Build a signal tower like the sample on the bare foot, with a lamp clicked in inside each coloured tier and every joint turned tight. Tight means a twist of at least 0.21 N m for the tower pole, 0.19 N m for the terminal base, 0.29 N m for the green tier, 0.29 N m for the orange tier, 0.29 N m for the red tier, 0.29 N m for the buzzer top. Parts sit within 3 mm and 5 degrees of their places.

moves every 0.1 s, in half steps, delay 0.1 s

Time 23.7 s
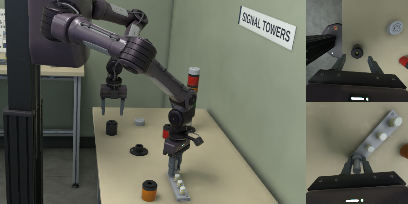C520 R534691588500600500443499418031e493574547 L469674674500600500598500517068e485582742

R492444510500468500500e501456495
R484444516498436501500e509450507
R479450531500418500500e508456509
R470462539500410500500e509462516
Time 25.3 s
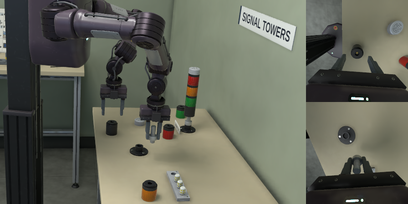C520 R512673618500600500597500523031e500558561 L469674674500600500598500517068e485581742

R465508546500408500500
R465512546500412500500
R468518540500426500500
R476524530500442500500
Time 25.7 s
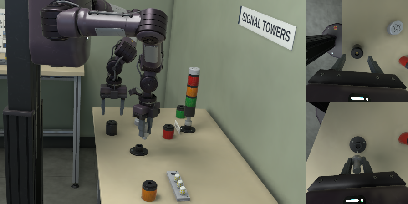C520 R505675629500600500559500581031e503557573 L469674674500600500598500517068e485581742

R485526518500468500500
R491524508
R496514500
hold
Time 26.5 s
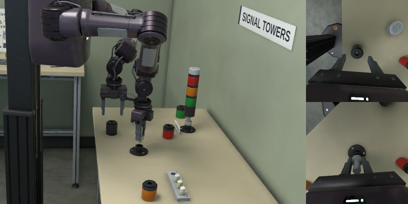C520 R501681634500600500535500594031e503560580 L469674674500600500598500517068e485581742

R499520498
R499512498
R496510498
R499510498
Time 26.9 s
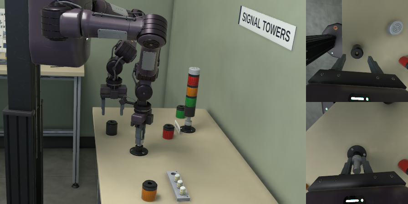C520 R501685634500600499534501594031e503563582 L469674674500600500598500517068e485581742

R497510499
R497508499502508499500
R497506499502548499500
R497504499503588501500
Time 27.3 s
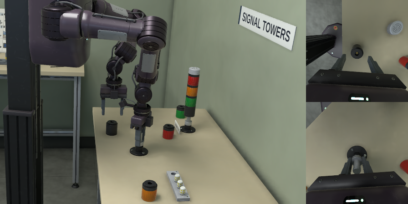C520 R501687634500600499536500593031e503564582 L469674674500600500598500517068e485581742

R497504499503606501500
R497502499502610499500
R497502499502612499500
R497502499502612499500
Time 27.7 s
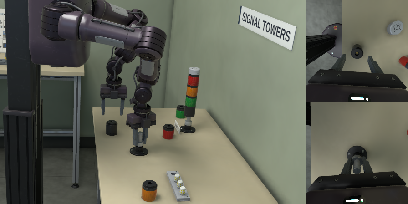C520 R501687634500600499590500544031e502572576 L469674674500600500598500517068e485581742

R497502499502610499500
R497502499502610499500
R497502499502610499500
R497502499502612499500
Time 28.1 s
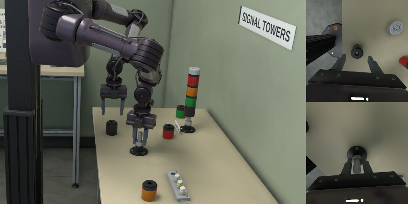C520 R501687634500600500593500463031e500580570 L469674674500600500598500517068e485581742

R497502499499612498500
R497502499499610498500e488530491
R497502499500610500500
R497502499500610500500
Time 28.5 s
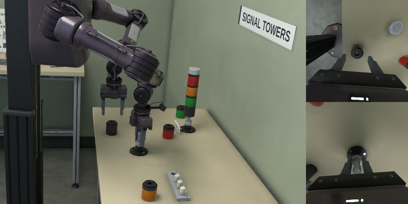C520 R501687634500600500534500406031e497588567 L469674674500600500598500517068e485582742

R497502499500612500500
R497502499500612500500
R497502499500612500500e494510501
R497502499500610500500
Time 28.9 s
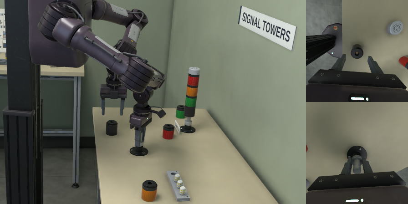C520 R501687634500600500452500412031e493595564 L469674674500600500598500517068e485582742

R497502499500610500500e500500504
R497502499500610500500e503498505
R497502499500610500500e502500503
R497502499500610500500e502498503
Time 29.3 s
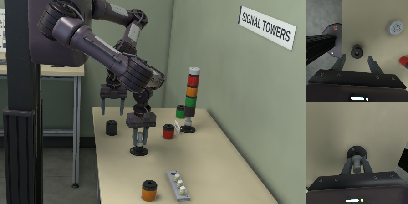C520 R501688634500600500403500478031e493595564 L469674674500600500598500517068e485581742

R497502499500610500500e499502503
R497502499500610500500e499504503
R497502499500610500500e498506501
R497502499500610500500e501498502
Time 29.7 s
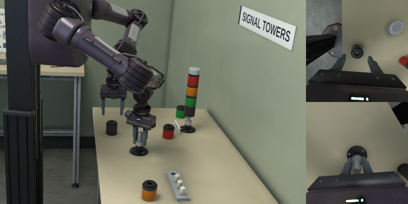C520 R501688634500600500419500558031e493595565 L469674674500600500598500517068e485582742

R497502499500612500500e498504501
R497502499500604500500
R497500499500564500500
hold
